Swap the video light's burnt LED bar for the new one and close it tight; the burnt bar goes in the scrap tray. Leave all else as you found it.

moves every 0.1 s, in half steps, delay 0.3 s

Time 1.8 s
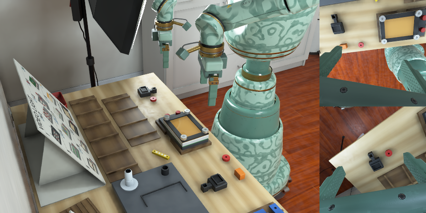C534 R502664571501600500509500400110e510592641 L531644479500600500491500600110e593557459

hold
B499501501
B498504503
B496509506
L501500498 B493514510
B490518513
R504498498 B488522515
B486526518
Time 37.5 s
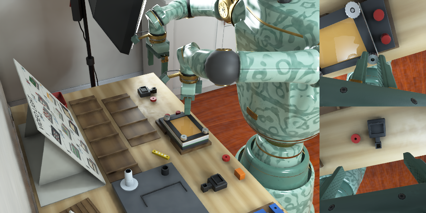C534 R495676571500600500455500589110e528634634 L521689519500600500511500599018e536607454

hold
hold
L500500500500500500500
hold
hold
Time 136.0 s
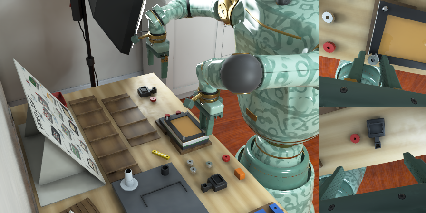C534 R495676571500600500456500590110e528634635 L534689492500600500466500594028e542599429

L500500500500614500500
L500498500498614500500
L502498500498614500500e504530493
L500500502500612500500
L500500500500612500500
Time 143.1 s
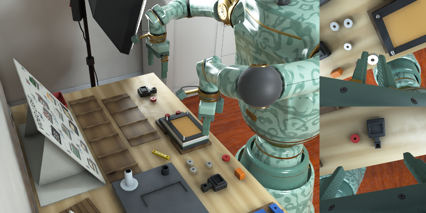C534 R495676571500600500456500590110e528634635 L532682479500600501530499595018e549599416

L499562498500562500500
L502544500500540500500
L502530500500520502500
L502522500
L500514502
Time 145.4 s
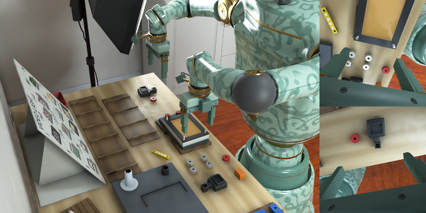C534 R495676571500600500456500590110e528634635 L525679486501600499590500545098e547604418

L485500533
L494500517
hold
hold
hold
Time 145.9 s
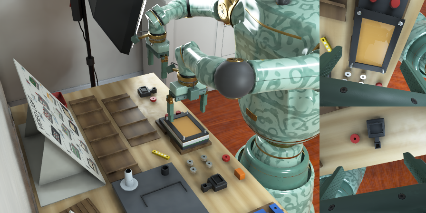C534 R495676571500600500456500590110e528634635 L518679501501600500590499545110e540605434

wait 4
L501516502
L501534504
L500540502500500502500
L500536500
L502532500
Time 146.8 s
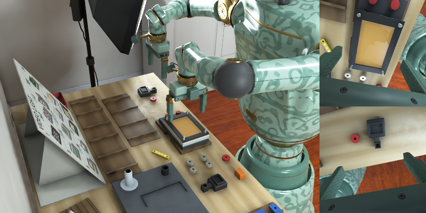C534 R495676571500600500456500590110e528634635 L518681501500600500590500545110e539606435

L501530502
L500528500
L500522498
L500512500
L500504500
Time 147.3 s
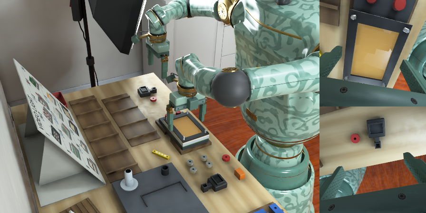C534 R495676571500600500456500590110e528634635 L518690502500600500589500545110e539613436

hold
L502500500
L502500500500500500477
hold
hold
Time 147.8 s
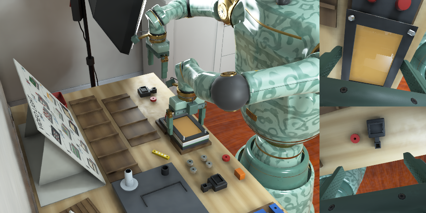C534 R495676571500600500456500590110e528634635 L518694501500600500590500545110e539615436

hold
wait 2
L502484500
L502468500
L502458500
L502456500
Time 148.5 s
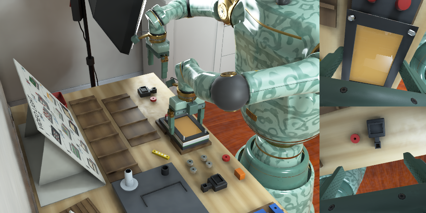C534 R495676571500600500456500590110e528634635 L518694501500600500589500545099e539615437

L500454500
L500450498
L505438487
L514430469
L528448439
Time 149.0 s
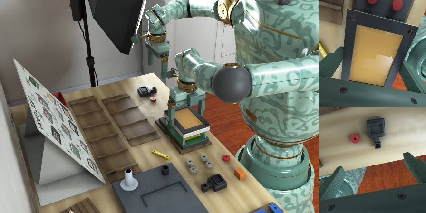C534 R495676571500600500456500590110e528634635 L518685501500600500590500545099e539608436

R503498497500500500493 L539474411
R507500479 L545490396e554498400
R514502460500500500483 L546494394
R520504439 L546494394
R526504422500500500486 L546494394499500498500
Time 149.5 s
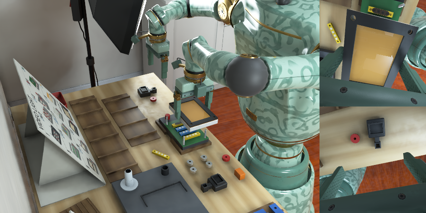C534 R495676571500600500456500590108e528634635 L524671490499600500590501545099e546598423

R531504411 L548494393
R533506403500500500486e437548414 L548496393
R534506401e439542406 L545496396
R533506403498500500486 L544496402
R533506403e444510403 L537496419
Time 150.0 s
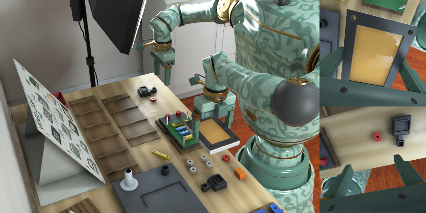C534 R500677557500600500456500590077e515641623 L534669464499600501590500544099e566598398

R535506404498500500486e450502398 L529496437
R533506403e461506395 L519498457
R533506405498500500489e472510394 L511498474
R531504411e480506400 L505498489
R529504421498500500494e485494414
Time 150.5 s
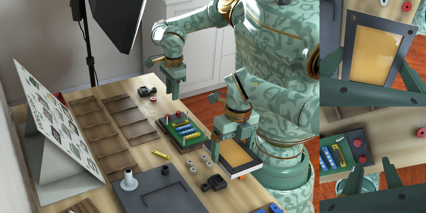C534 R508679531499600500456499590036e499646596 L545668440499600501590500545099e592601384

R523504436 L502498500
R518502453
R511502472
R506500483
R504500493
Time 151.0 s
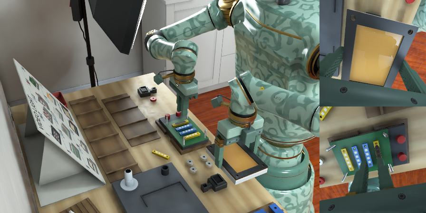C534 R516681507499600501456499590018e494646571 L547668435500600500590500544099e596602383

R502500499500500500503
R502500500
R500498500498500500496
hold
hold
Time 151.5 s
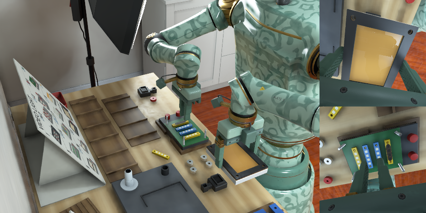C534 R518682502499600500456500590018e494646566 L547668435500600500590500545099e596602383

R502500500
hold
hold
R495514521
R488528540
R486534546502500500500
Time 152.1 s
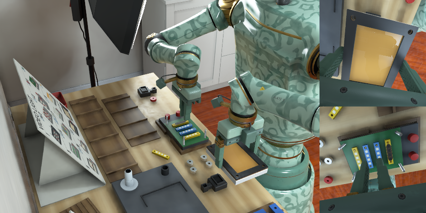C534 R518682502500600499456500590016e494647567 L547668435500600500590500545099e596602383

R491534537
R494532523
R497532512e524534519
R499530504
R500526500
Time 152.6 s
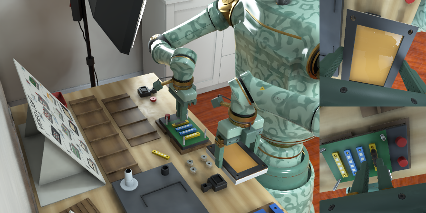C534 R516689510500600500456500590016e497652577 L547668435500600500590500545099e596602383

R502516500
R502506500
hold
hold
R500500502500500500492
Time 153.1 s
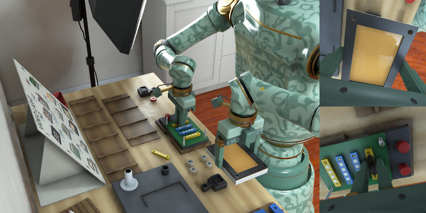C534 R515696511500600500456500590016e502659579 L547668435500600500590500545099e596602383

hold
hold
hold
hold
hold
R500486500
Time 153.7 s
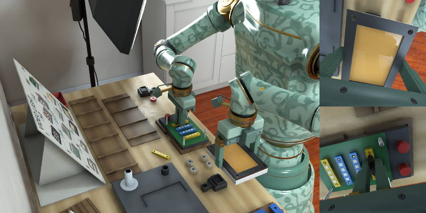C534 R515696511500600500456500590011e502659580 L547668435500600500590500545099e596602383

R500470500
R502456500
R498448501500500500500
R475448508497502503500
R446454517496504507500
R416472528495506511500e503490544
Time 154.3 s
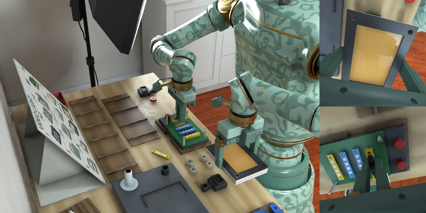C534 R515690511499600500456500590011e499654579 L547668435500600500590500545099e596602383

R398490534494508515500
R392502536494510517500
R389502538494510517500
R389502538494510517500e527526532
R389502538495510519500
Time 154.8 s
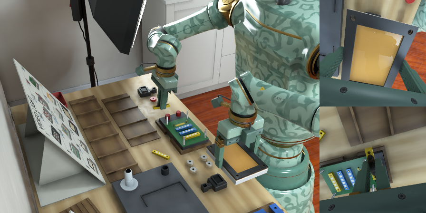C534 R496681517490599496460500592011e497648587 L547668435500600500590500545099e596602383

R389502540495510519500
R389502538495510519500
R389502538495508519500
R391502538495508519500
R391502538495510519500
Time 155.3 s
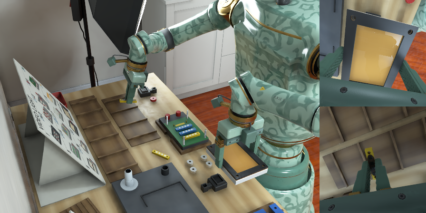C534 R466682526476597492469500595011e503653594 L547668435500600500590500545099e596602383

R391500538495510519500e499508487
R389500538497510520500
R389502538497508520500
R392500536497508520500
R394498537496510522500
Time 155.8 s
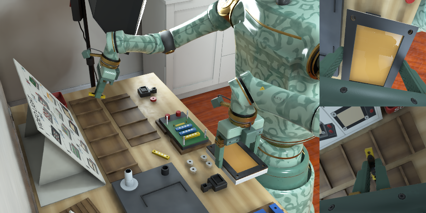C534 R437682536460591490477501597011e504655593 L547668435500600500590500545099e596602383

R398498536496510524500
R407502532496510522500
R424514524498506516500
R439528513
R455544505
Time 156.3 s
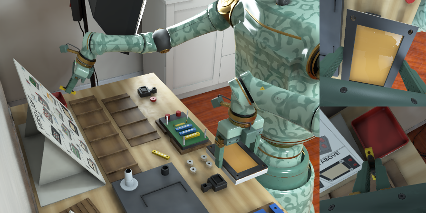C534 R408682546445583491485500599011e499652588 L547668435500600500590500545099e596602383

R467554500
R478550496
R486538497502500500500
R492520498
R498506500
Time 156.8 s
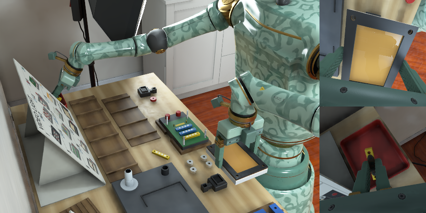C534 R394692548441580492487501599011e495648579 L547668435500600500590500545099e596602383

hold
R502500499
hold
hold
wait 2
R500498498
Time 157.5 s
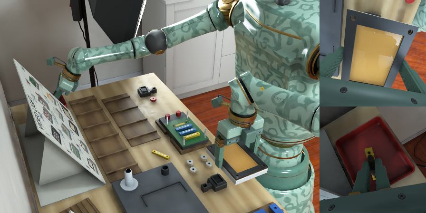C534 R392696548440580492487500599011e494646574 L547668435500600500590500545099e596602383

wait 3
R502498500500500500515
R502498500500500500513
hold
hold
R508488502
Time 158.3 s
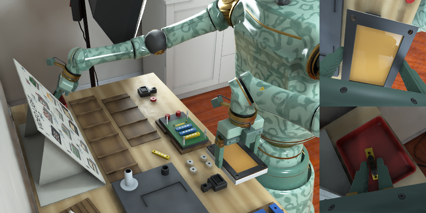C534 R392696548440580492487500599025e494646574 L547668435500600500590500545099e596602383

R522466504
R539448502
R555438495
R569448479499506496504
R580474461501514488500
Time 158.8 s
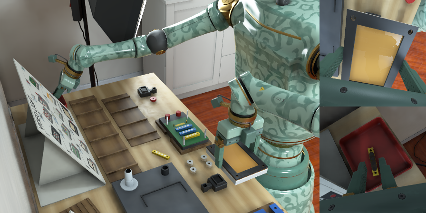C534 R395692548440580492487500599024e495648578 L547668435500600500590500545099e596602383

R584496447501518482500
R588502438501518480500
R591502437501518480500
R591502437501518480500e511528447
R591504437501518482500e515530440
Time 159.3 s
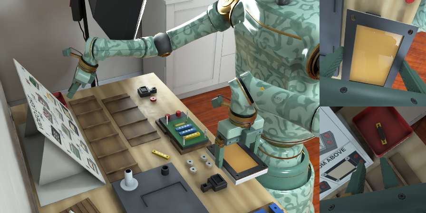C534 R415684539447585498497501600028e500654584 L547668435500600500590500545099e596602383

R591504435499518481500
R593502435499518481504
R591502435499518481500
R592502433497518481500e520518437
R590500432496518483500e501496463
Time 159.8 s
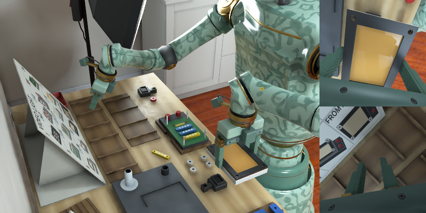C534 R439684522461592504513501599028e503661571 L547668435500600500590500545099e596602383

R590498432496518483500e473468491
R592500433496518483500e455446505
R591502435494518482500e452438500
R591500435494518482500e460440488
R593500435492518482504e469444476
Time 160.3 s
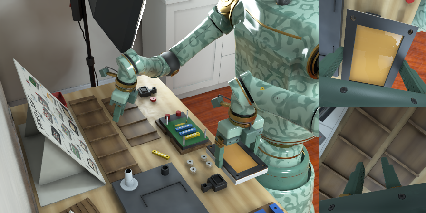C534 R463685504476597506529501596032e505662560 L547668435500600500590500545099e596602383

R592500433492518482500e482458464
R587500436490518481500
R579500442490518481500
R563506456493514486500
R540516471
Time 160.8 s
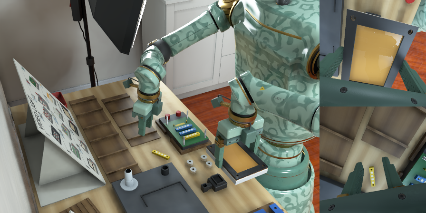C534 R487685487492600504544500590036e496648556 L547668435500600500590500545099e596602383

R522518485499502498503
hold
R502500499498500500495
R500498500
hold
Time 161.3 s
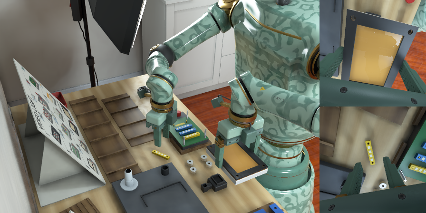C534 R499688478500600501551500586039e498649548 L547668435500600500590500545099e596602383

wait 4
R501498502
hold
hold
hold
R496518499500502500491
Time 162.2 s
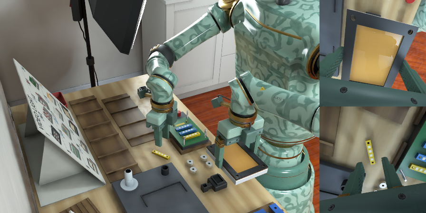C534 R499688478500600500551500586034e498650549 L547668435500600500590500545099e596602383

R495536497500506500487
R497540497500506500500
R499534498500504500500e519528497
R500532500
R500530502
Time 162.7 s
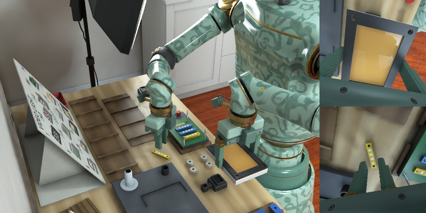C534 R498692478500600500553500585021e500652549 L547668435500600500590500545099e596602383

R500524502
R502520500
R502512500
hold
R500500500
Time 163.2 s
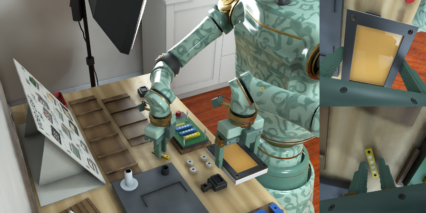C534 R498701478501600500554500584021e504658548 L547668435500600500590500544099e596602383

R500500500500500500487
hold
hold
hold
R502498500500500502497
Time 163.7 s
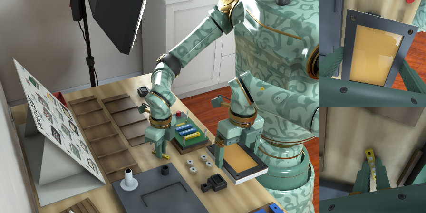C534 R498702478500600500554500584011e505659548 L547668435500600500590500545099e596602383

R502498500500500502497
R500500502500500500497
R500500502500500500504
hold
hold
hold
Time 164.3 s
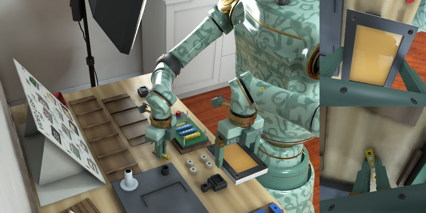C534 R498702478500600500554500584011e505659549 L547668435500600500590500545099e596602383

R502474500500488500500
R502448500500474500500
R503424505500464500500
R507416514500456498500
R521428538502442499500e471464526
R535450565502434500500e472472553
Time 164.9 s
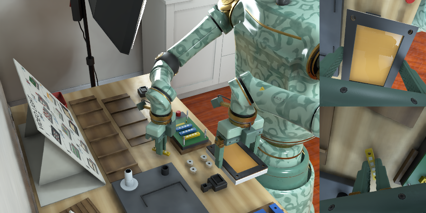C534 R498697478500600500546501589011e503656549 L547668435500600500590500545099e596602383

R545474582500436500500e475480572
R547490591502442499500
R548500593502446499500
R548504589502450499500
R539518572502460499500e509510562
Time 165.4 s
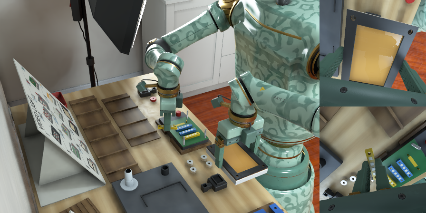C534 R503682488499600499502501600011e495647559 L547668435500600500590500545099e596602383

R527534548502472499500e515520547
R512540524500486500500
R504534509500496500500
R501520502
R502506500
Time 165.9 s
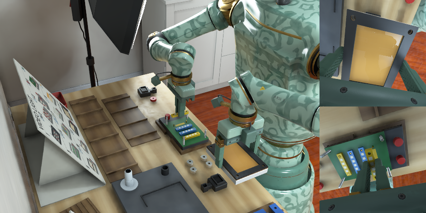C534 R515685510500600500458500591011e496650577 L547668435500600500590500545099e596602383

hold
hold
hold
R500504500
R500508500
R500510500
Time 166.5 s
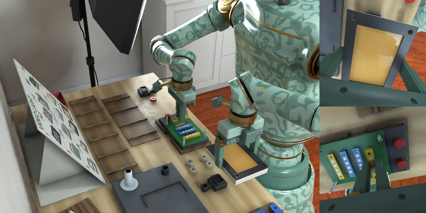C534 R515690511500600500456500590011e499654579 L547668435500600500590500545099e596602383

R500510500
R500512500
R500512500
R502510500
R502510500
